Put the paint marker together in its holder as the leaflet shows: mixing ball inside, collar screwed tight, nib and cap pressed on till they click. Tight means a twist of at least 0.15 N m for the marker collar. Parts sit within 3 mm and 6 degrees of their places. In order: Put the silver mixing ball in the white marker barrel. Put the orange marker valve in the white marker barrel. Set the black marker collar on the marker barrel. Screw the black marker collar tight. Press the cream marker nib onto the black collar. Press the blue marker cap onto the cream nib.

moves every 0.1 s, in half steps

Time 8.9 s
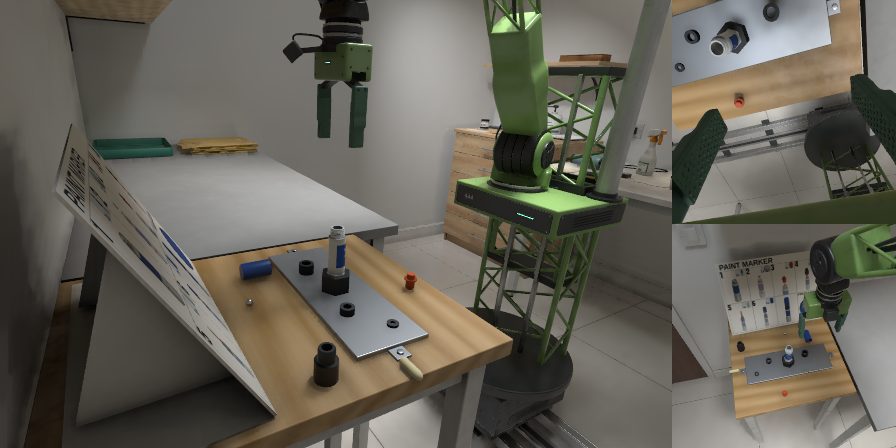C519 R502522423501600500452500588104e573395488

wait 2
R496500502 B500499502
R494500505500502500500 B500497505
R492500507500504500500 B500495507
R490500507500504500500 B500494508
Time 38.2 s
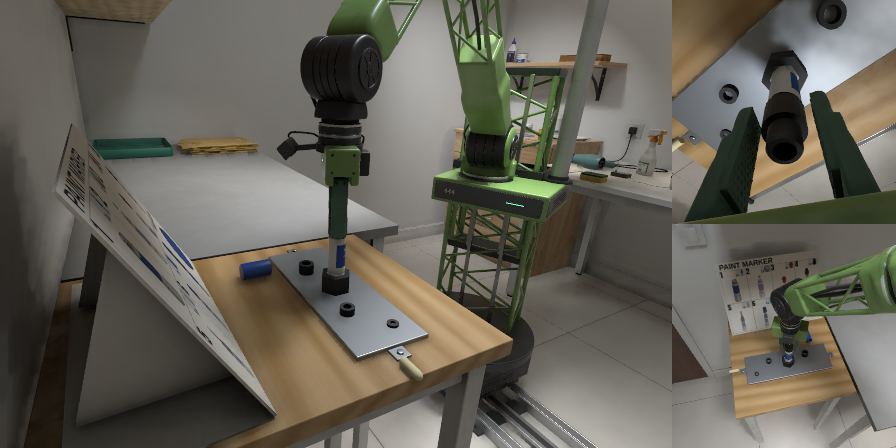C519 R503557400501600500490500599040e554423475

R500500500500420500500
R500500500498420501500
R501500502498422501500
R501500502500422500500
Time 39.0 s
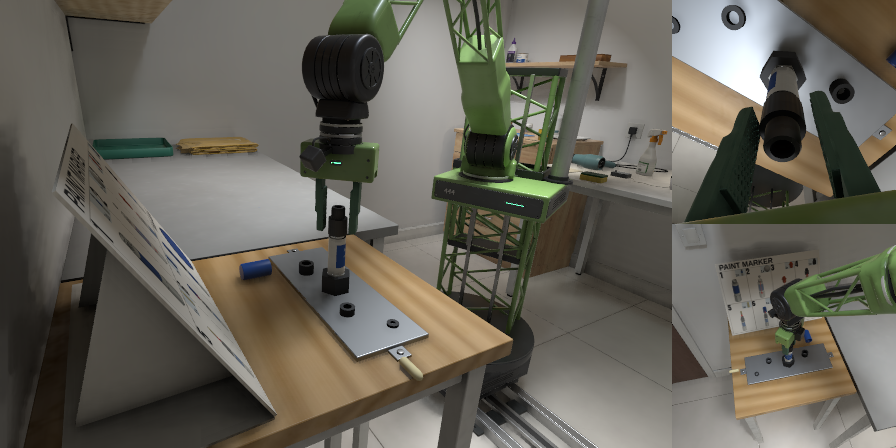C519 R502557400500600501401500515040e555423475

R500502500500420500500
R500500500500420500500
R500500500500422500500
R500500500500422500500
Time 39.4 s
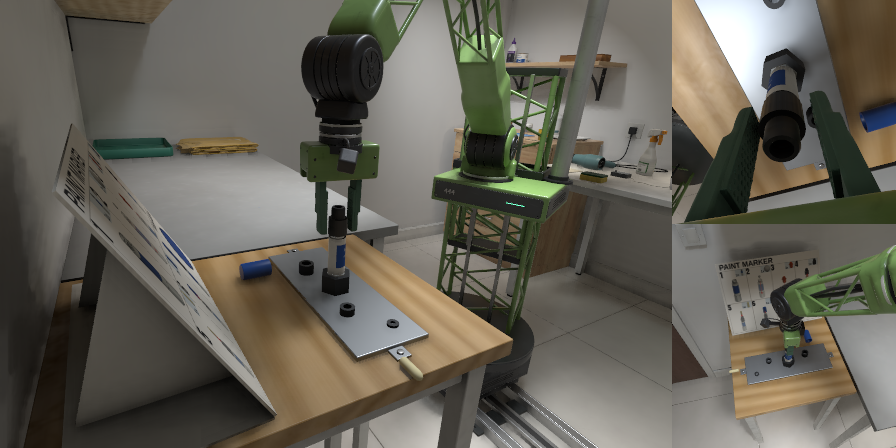C519 R502557400500600501407500462040e554423475

R500500500500420500500
R500500500500420500500
R500500500500422500500
R500500500500422500500
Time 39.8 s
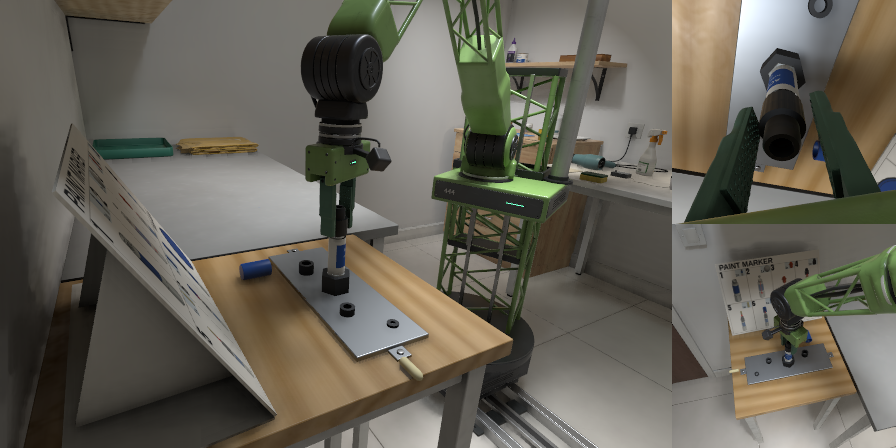C519 R502557399500600501446500416040e554423475

R500500500500436500480
R500500500500496500500
R500500500500554500500
R500500500500576500500
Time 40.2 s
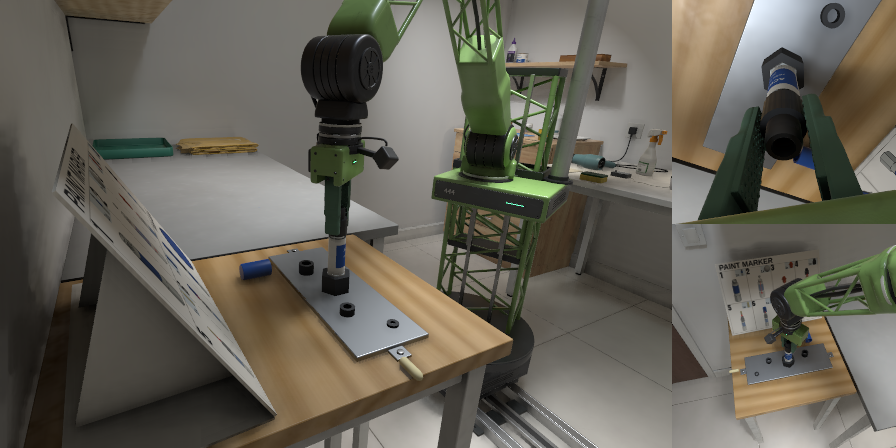C519 R502557399500600500466500406030e554423475

R500500500500580500500
R500500500500580500500
R500502500500580500500
R500502500500580500500
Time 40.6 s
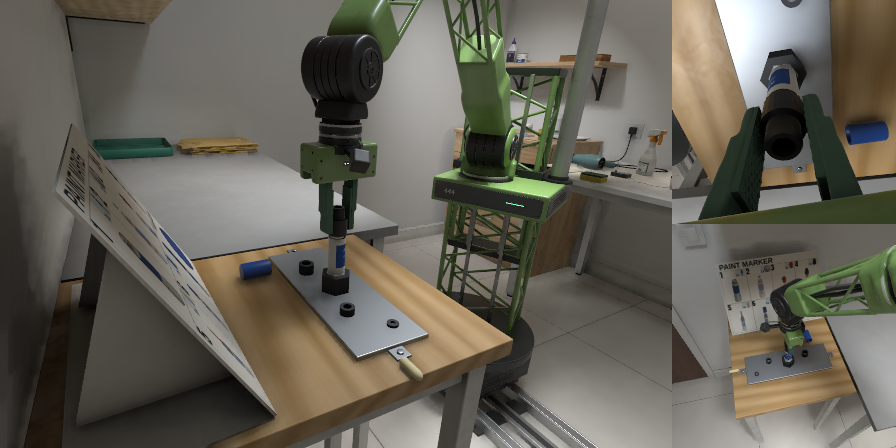C519 R502557400500600501414500450029e554423475

R500502500500578500500
R500502500500578500500
R499502498500580500500
R499502498500580500500
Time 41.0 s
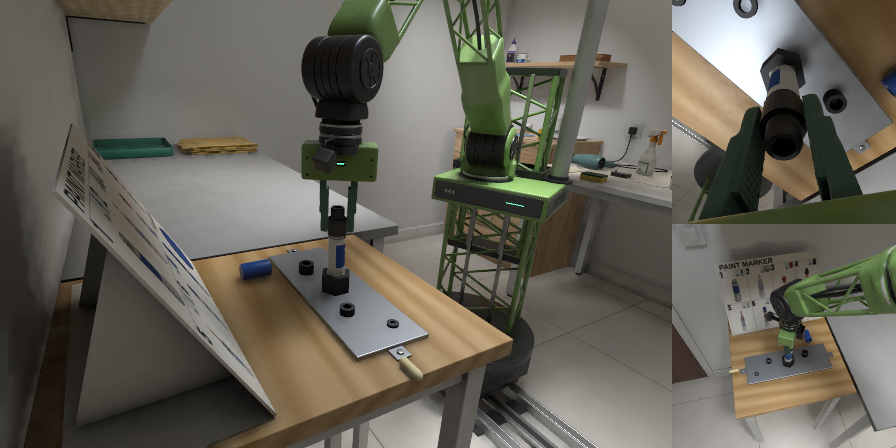C519 R502557400501600501400500509029e554423475

R499502498498580501500
R500502500498580501500
R500502500500578500500
R499502498500578500500
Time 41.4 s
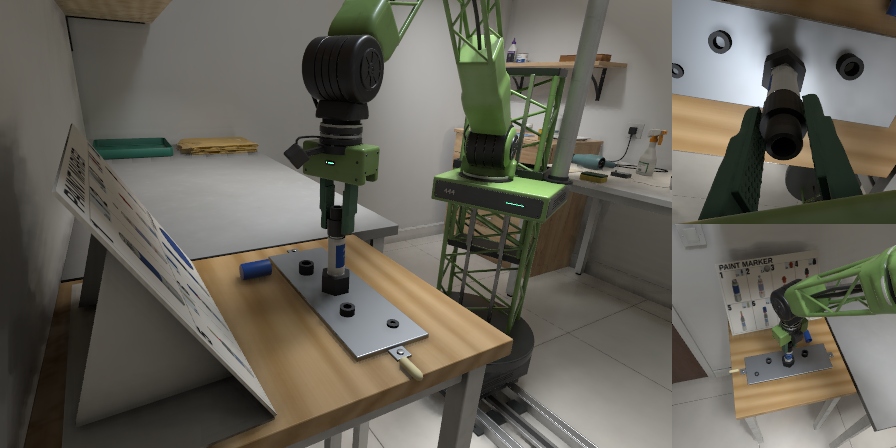C519 R503557400501600501424500565029e555423475

R499502498500580500500
R500502500500580500500
R500502500498580501500
R500502500498580501500
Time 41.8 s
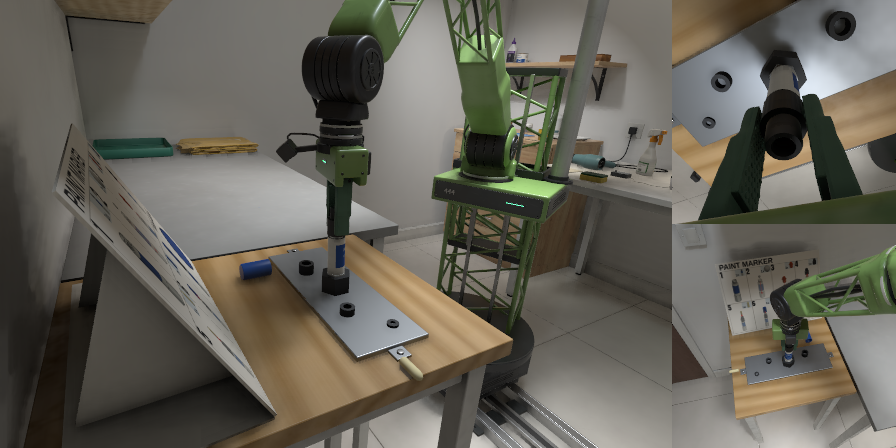C519 R503557400501600500468500595029e555423475

R499502498500578500500
R499502498500578500500
R499502498498580501500
R499502498498580501500
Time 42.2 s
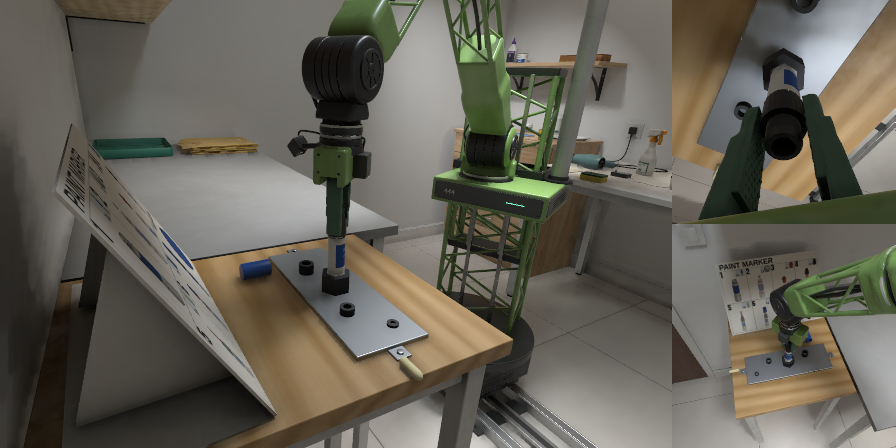C519 R503557400501600500536500593029e555423475

R499502498498580501500
R500502500498580501500
R500502500498578501500
R497502499500578500500
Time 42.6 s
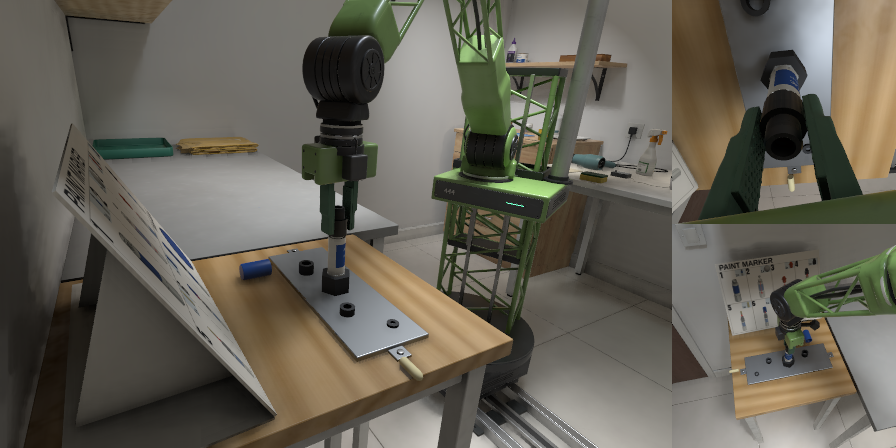C519 R504557400500600499583500555029e555423475

R499502498500580500500
R499502498498580501500
R500502500498578501500
R498502501500580500500
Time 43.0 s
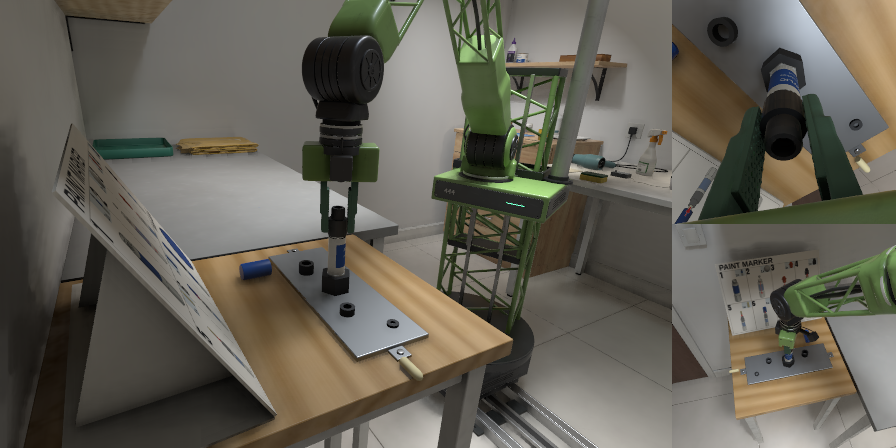C519 R503557399500600499600500497029e554423475

R498502501500570500500
R500502500500538500500
R500502500
hold
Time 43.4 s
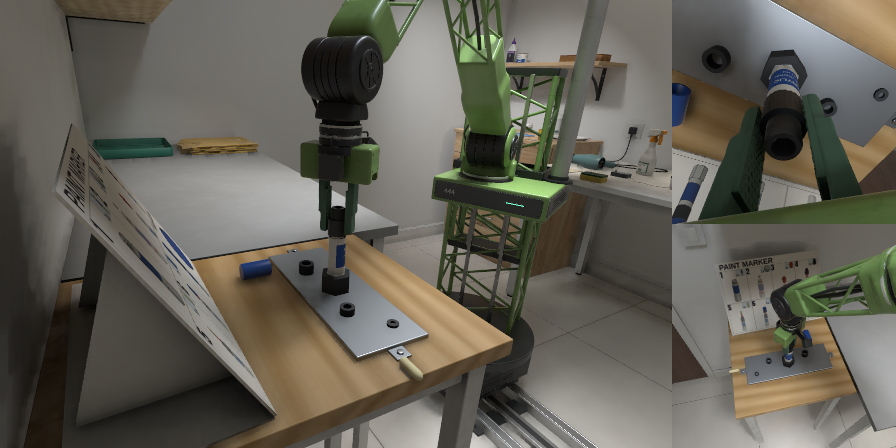C519 R503558399500600499594500465029e554423475

hold
R500502500500466500515
R500500500500432500511
R500498500500420500500
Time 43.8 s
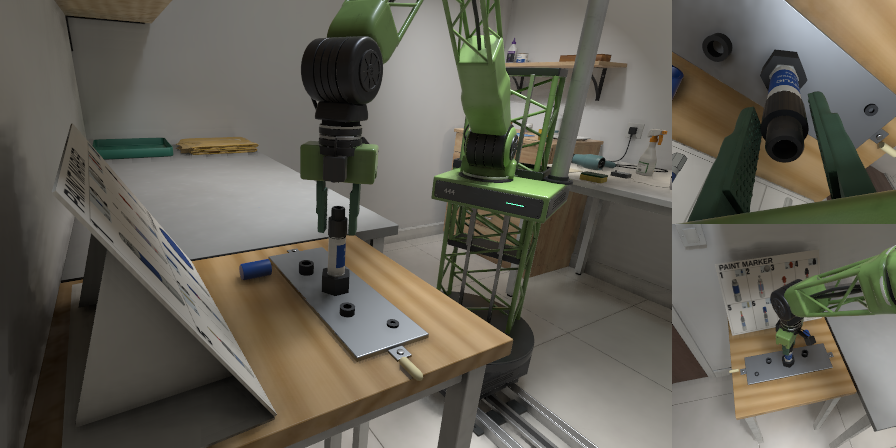C519 R503558399500600499599500489040e554423475

R500498500498420501500
R500500500498420501500
R500500500500420500500
R499500498501420502500
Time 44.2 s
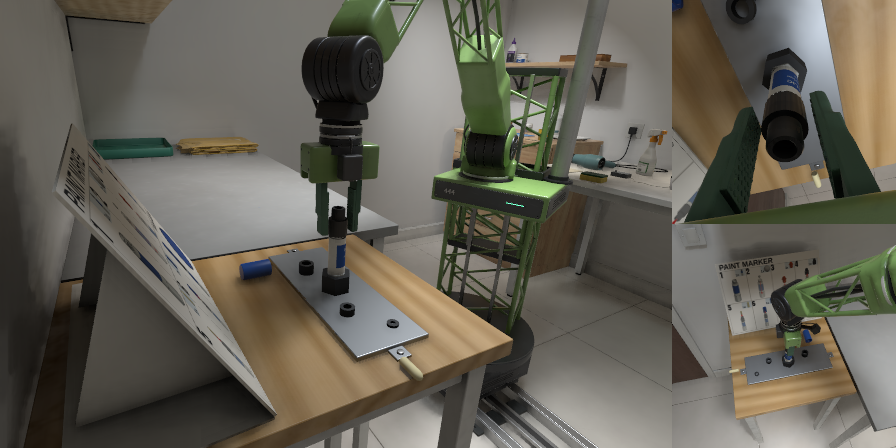C519 R503557399501600499587500550041e554423475

R499500498500420500500
R500500500500422500500
R500502500500422500500
R500500500500420500500
